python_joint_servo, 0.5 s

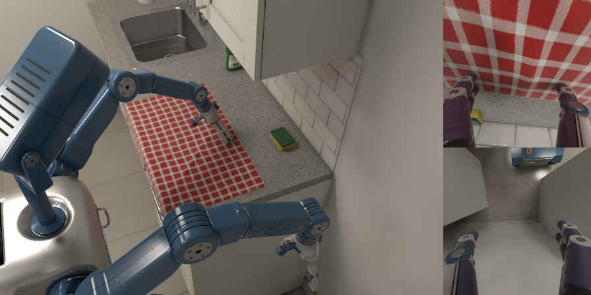R joints 131 0 65 0 -64 -90, 659 -225 1015, 0 0 -100, 0 100 0, 126, tips 0 -75 146, 12 74 147, -12 74 147. L joints 125 31 69 -10 -31 -107, 694 463 928, 40 0 -92, -8 100 -4, 126, tips 0 75 146, 12 -74 147, -12 -74 147. Torso joints 717. Camera 253 -686 2095, 25 65 -72, 93 -38 -2
right.servo_j([2.279, 0.000, 1.137, 0.000, -1.126, -1.570])
right.gripper.move(0.126)
right.move_thumb(0.000, -0.075, 0.146)
right.move_index(0.012, 0.074, 0.147)
right.move_middle(-0.012, 0.074, 0.147)
left.servo_j([2.187, 0.537, 1.200, -0.180, -0.537, -1.859])
left.gripper.move(0.126)
left.move_thumb(0.000, 0.075, 0.146)
left.move_index(0.012, -0.074, 0.147)
left.move_middle(-0.012, -0.074, 0.147)
torso.move(0.717)

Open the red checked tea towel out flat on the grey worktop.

right.servo_j([2.276, -0.001, 1.131, 0.001, -1.128, -1.570])
left.servo_j([2.097, 0.499, 1.069, -0.005, -0.537, -1.983])
left.move_thumb(0.000, 0.074, 0.146)
left.move_middle(-0.012, -0.074, 0.146)
